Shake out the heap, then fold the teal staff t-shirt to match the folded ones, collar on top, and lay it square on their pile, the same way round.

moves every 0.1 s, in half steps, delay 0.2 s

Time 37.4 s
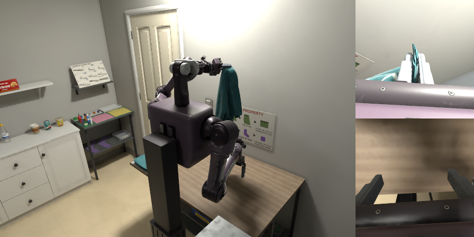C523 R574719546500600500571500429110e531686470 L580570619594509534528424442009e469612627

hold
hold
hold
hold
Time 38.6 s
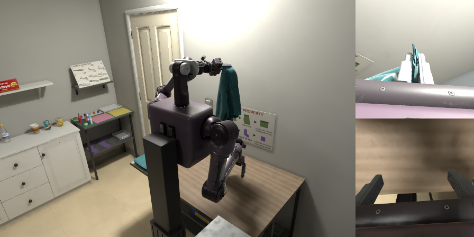C523 R574719546500600500571500429110e531686470 L580570618594509534528424442009e469612627

R511494496505494495500e498502502
R521490493508488490500e494500501
R529488492509482486500e495500497
R536484488513478483500e503500485
R543480489514474481500
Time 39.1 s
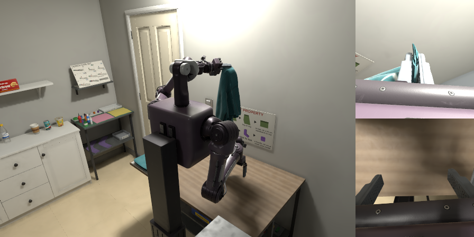C523 R577718545506600504575498434110e530686469 L580570618594509534528424442009e469612627

R543478489514474479500
R541478489516474478500
R541476491516474478500
R539474490516476480500
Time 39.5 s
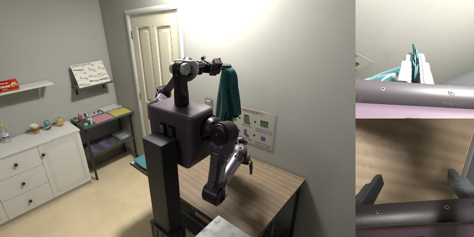C523 R586714544519597517586492450110e532686462 L580570618594509534528424442009e469612627

R537474492516476480500
R533474493514474479500
R533472493514474479500
R532470495516474478500
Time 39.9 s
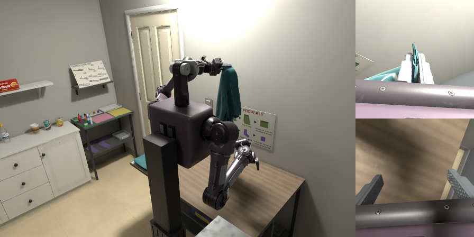C523 R595708542529590533593483466110e532685456 L580570618594509534528424442009e469612627

R530468496516474478500e504496489
R528468496516474478500e510498490
R524468497516476480500e513498485
R520468498514476481500e517496482
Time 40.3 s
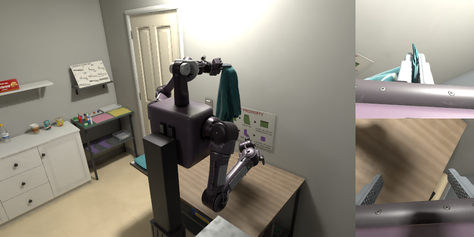C523 R602701542535580549594470483110e531684453 L580570618594509534528424442009e469612627

R518464500514474479500e518496480
R516464501516474478500e516496480
R515466503516474480500e515496483
R513464503516476478500e514496487
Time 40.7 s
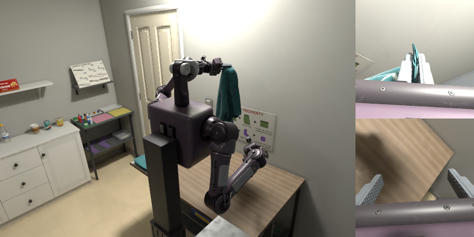C523 R607694542535568564590456497110e534683448 L580570618594509534528424442009e469612627

R511462504518478478500e500496490
R507462505519482475500e489496494
R508460507521484475500e485496497
R506458507521486475500
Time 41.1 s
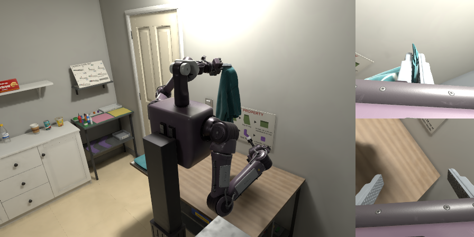C523 R610686543532553578581441507110e534682445 L580570618594509534528424442009e469612627

R507456505521486473500
R507454505521484473500
R505452505521484475500
R505452503521486475500
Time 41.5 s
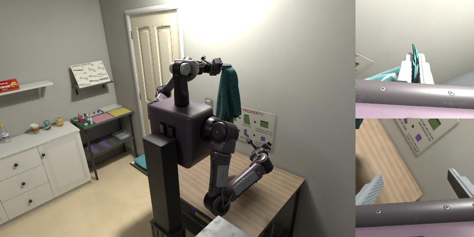C523 R612677545531533589566425505110e532681444 L580570618594509534528424442009e469612627

R505452503521486475500
R503450503521484475500
R500448502521484475500
R500448502523486473500e525508513
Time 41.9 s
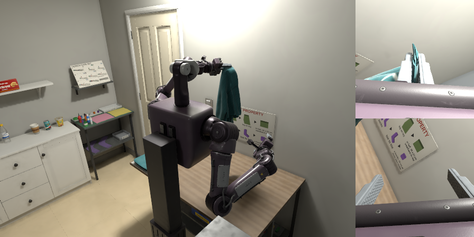C523 R613666546525513596550414499110e536682444 L580570618594509534528424442009e469612627

R500448502523486473500e530508514
R500446502521484475500e539506510
R498446500519484475500
R498444500521486475500
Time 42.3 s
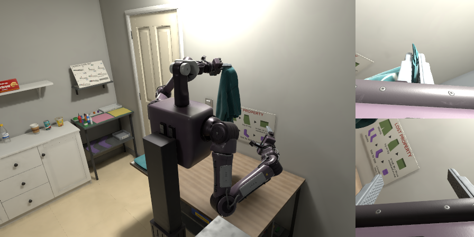C523 R614655547514493599533406488110e542683446 L580570618594509534528424442009e469612627

R498444498521486475500
R496444499521484475500
R496450499520486477500
R496458499516488480500
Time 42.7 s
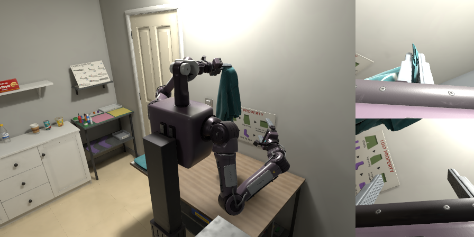C523 R614643547499476597516404476110e552683448 L580570618594509534528424442009e469612627

R496468499511492485500
R495480497507496492500
R495490497503498497500
hold
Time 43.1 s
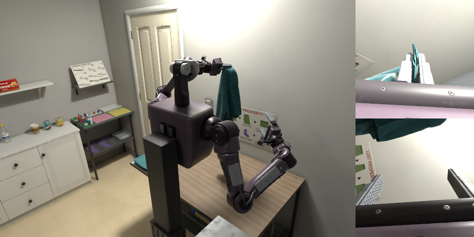C523 R613634548488466593506406467110e558682449 L581570618594509534528424442009e469612627

hold
hold
hold
hold
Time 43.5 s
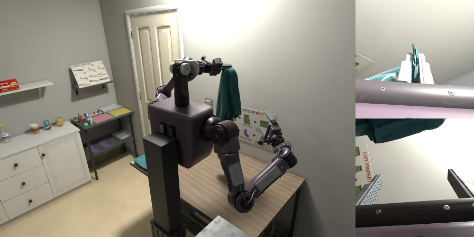C523 R613634547487466593505406466110e558682449 L580570618594509534528424442009e469612627

hold
R495498497
hold
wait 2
R498498498
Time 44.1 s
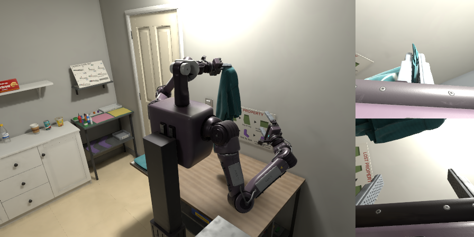C523 R613634547487466593505406466110e558682449 L580570618594509534528424442009e469612627

R498496500502500498460 L498498498502502500500
R496494501501500496460 L498498498502504500500
R491492506502498491460 L498498498500506500500
R488486511505498485500 L495496497500512500500
R486482513506498480467 L495496497500516500500
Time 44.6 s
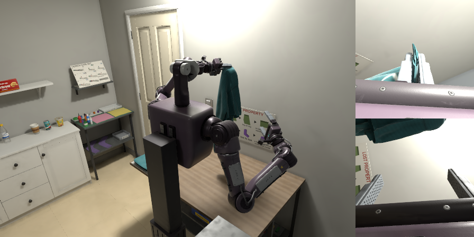C523 R612633548485465593502406465099e559682449 L581570618594509532527424441009e468612627

R483478516508498478500 L496498499500518500500
R481478518509498476500e528498517 L497498497502520500500
R483476518509498474500 L497498497502520498500
R483478518509498474500 L497496497500520498500
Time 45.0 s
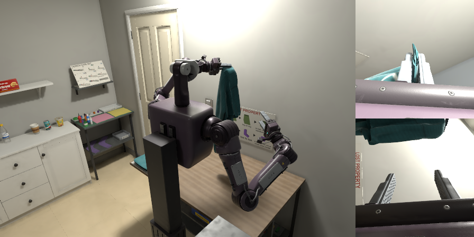C523 R609629552478463590487409460066e564682451 L581570618598509519519424438009e465616627

R483478516509498476500 L497498497500520500500
R485478515509498476500 L495496495500520500500
R483478516509498476500 L495498495500520500500
R483478516507498476500 L495498497500520500500
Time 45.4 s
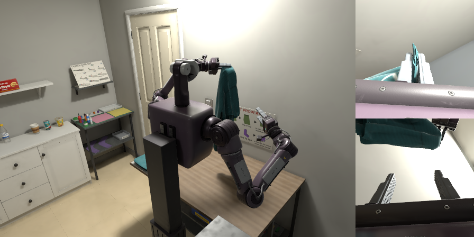C523 R606624557469462587470417453066e571680453 L580570618600509504509424436009e463618627

R483478518507498476500 L495498497500520500500
R483478518509498474500 L497498497502520500500
R483480516509498474500 L497498497502520498500
R485480515509498476500 L495498495500520498500
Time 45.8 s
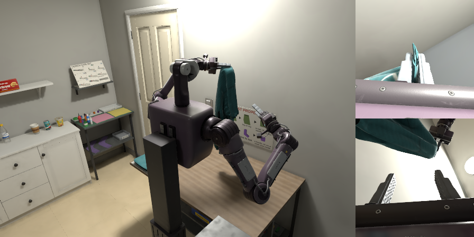C523 R603619561460464584456427448066e579677455 L580570617599509489500424435009e463619627

R485478515509498476500 L495498495500520500500
R483478516507498476500 L495496495500520500500
R483480516507498476500 L495496495500520500500
R483480518509498476500 L495498497500520500500
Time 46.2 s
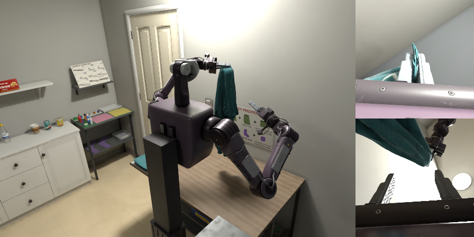C523 R600615565452467581444440443066e586673458 L580570617596509474489424436009e464619627

R485480517509498476500e536476525 L495498497500520500500
R485480515509498474500e534474525 L493498495500520500500
R483480516507498474500 L493498495500520500500
R483480516507498476500 L493498495500520500500
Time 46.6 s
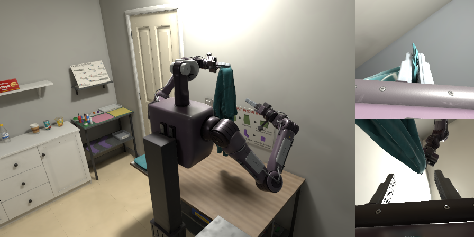C523 R597611570445472578435456438066e594668462 L579570617591509460480424439009e466617627

R483480516509498476500 L493498495500520500500
R485480515509498476500 L495498497502520498500
R485480515509498476500 L495498497502520500500
R485480517509498474500 L493498495500520500500
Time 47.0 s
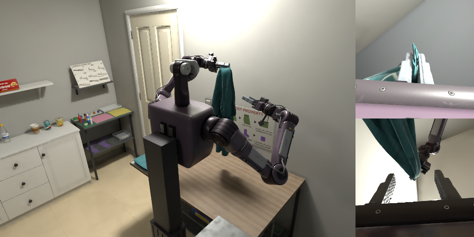C523 R594607574439478576429473435066e600662466 L578570617584509446471424442009e469614627

R485480517507498474500 L493498495500518500500
R484482514507498476500 L493500495500518500500
R486484511508498480500 L493498495500518500500
R490486508505498485500 L493496495500514500500e510468498
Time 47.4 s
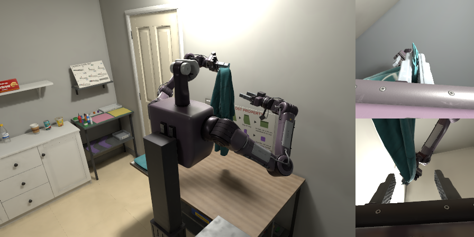C523 R591603579434486574427492432066e606654470 L577570617575509435463424447008e473608627

R493490506504500489500 L495496495500508500500
R494494501
R496498499500500498500
L497500497
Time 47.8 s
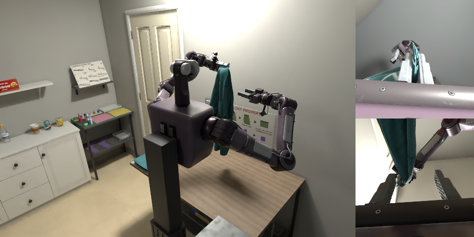C523 R590601581432490573427500432066e609651472 L577569617571509430460424450008e474603626

hold
hold
hold
hold
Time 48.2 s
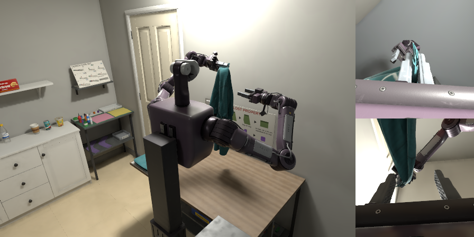C523 R590601581432490573427500432066e609651472 L577569617571509430460424450008e474603626

R497498495 L493500495
hold
L493500497
hold
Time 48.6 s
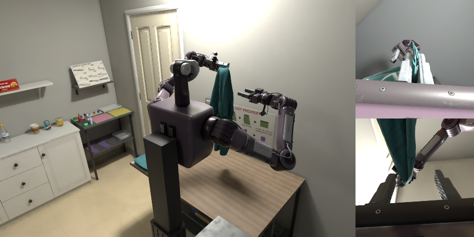C523 R590601580432490573427500432066e609651472 L576570617571509430460424450008e474603626

hold
hold
hold
hold
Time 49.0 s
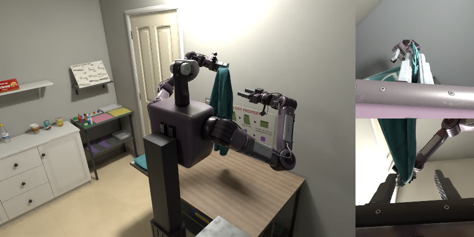C523 R590601580432490573427500432066e609651472 L576570618571509430460424450008e473603626

hold
hold
hold
hold
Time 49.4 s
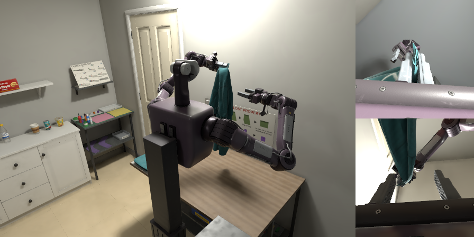C523 R590601580432490573427500432066e609651472 L576570617571509430460424450008e473603626

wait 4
R494498501500498500473
R490496508500496498500
R481494518499494496500
R475494528497492497500
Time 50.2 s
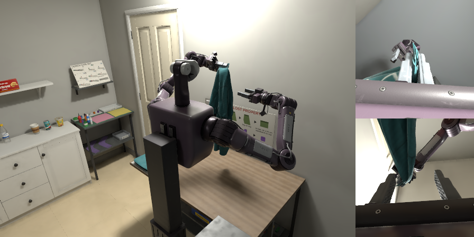C523 R589601581431490572428500431066e609650474 L576570617571509430460424450008e473603626

R471494537497488497500 L497498497500502498500
R468492542497486495500
R468490542495488495500
R468490540495488495500
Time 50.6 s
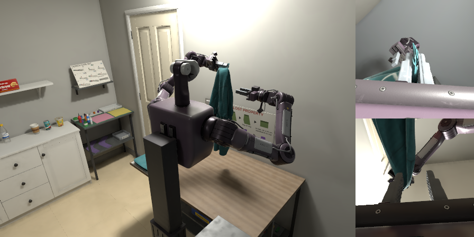C523 R584599589426494566433501425039e611644483 L576570617570509429459424450008e474603626

R471492535497488497500
R476494530497490497500
R482496520497494497500
R488496509
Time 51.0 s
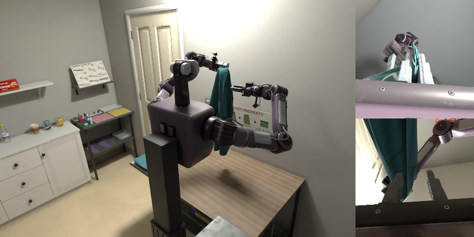C523 R578598598419498559441500419039e612636494 L576570618570509429459424450008e474603626

R494498501500498500500
hold
hold
R499498494
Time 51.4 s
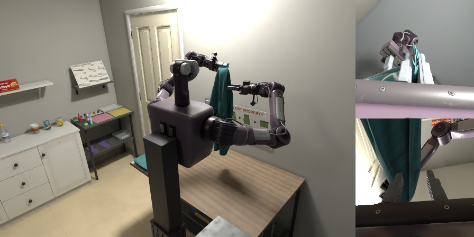C523 R576598601418500557443500418039e612634496 L576570618570509429459424450008e474603626

hold
hold
hold
hold
hold
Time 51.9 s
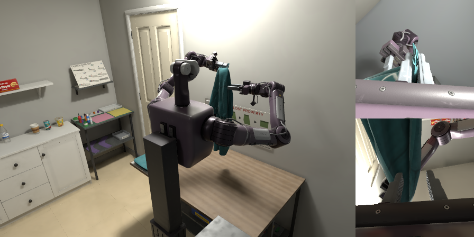C523 R576597601418500557443500418039e612634496 L576570618570509429459424450008e474603626

R496498499
R490498502
R483498506
R475500509e490506521
R468500515500502500500
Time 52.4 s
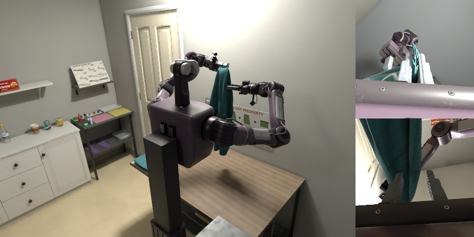C523 R574597602418500557443500418039e612634497 L576570618570509429459424450008e474603626

R464498516
R468500513
R474500512
R483500506
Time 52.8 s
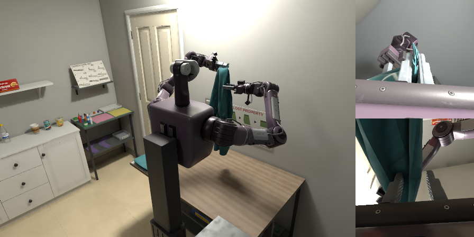C523 R567598606418500557443500418039e609637502 L576570618570509429459424450008e474603626

R488498502
hold
hold
hold
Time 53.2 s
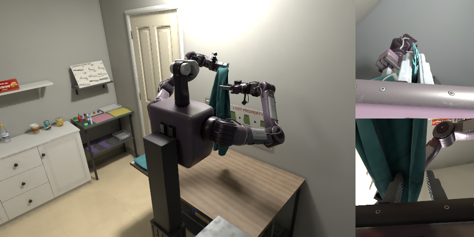C523 R564598608418500557443500418039e608637503 L576570618570509429459424450008e474603626

hold
hold
R501500494
hold
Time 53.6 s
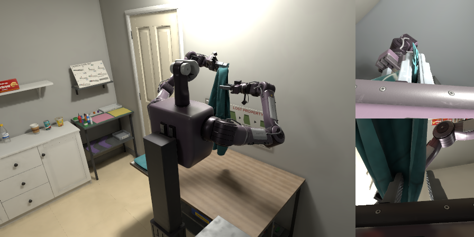C523 R565598608418500557443500418039e608637503 L576570618570509429459424450008e474603626

R499498494
hold
hold
hold
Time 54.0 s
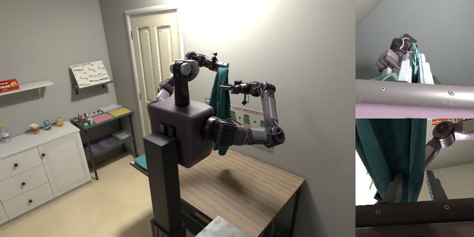C523 R565598608418500558442500418039e608637503 L576570618570509429459424450008e474603626

hold
hold
hold
hold
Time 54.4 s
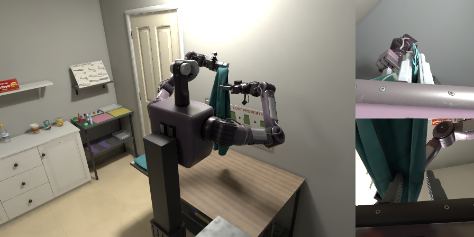C523 R565598608418500557443500418039e608637503 L576570618570509429459424450008e474603626

hold
hold
hold
hold
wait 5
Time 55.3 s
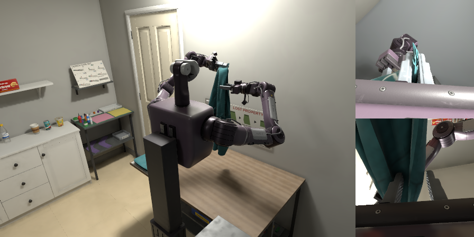C523 R565598608418500557443500418039e608637503 L576570618570509429459424450008e474603626

hold
R499498496500500498461
hold
R499498494500500500500
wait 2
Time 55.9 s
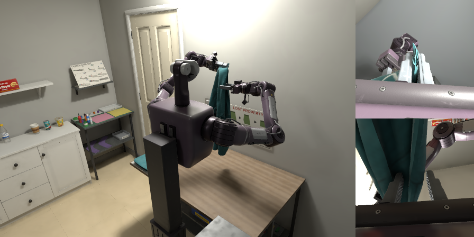C523 R565598608418500557443500418039e609636503 L576570618570509429459424450008e474603626

hold
hold
hold
hold
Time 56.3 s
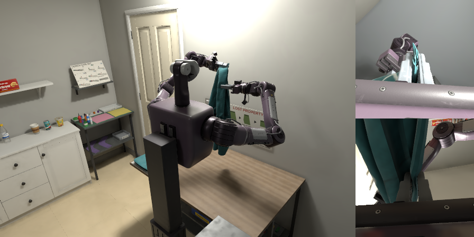C523 R565598607418500557443500418004e609637503 L576570618570509429459424450008e474603626

hold
hold
hold
hold
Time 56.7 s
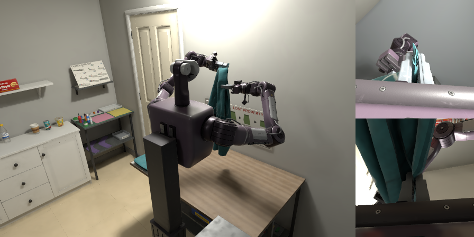C523 R565598607418500558442500418004e609637503 L576570618570509429459424450008e474603626

hold
hold
hold
hold
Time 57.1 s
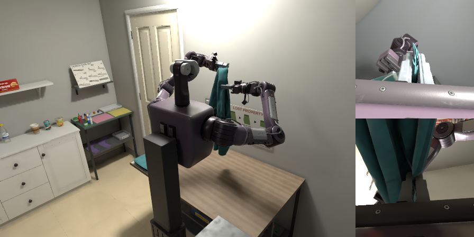C523 R565598607418500558442500418004e609637503 L576570618570509429459424450008e474603626

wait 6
L499500494500500500540
L499500494500500500540
L499498494500500500540
L499498494500500500540
L498500492500500500540
R499498496 L498500492500500500533
hold
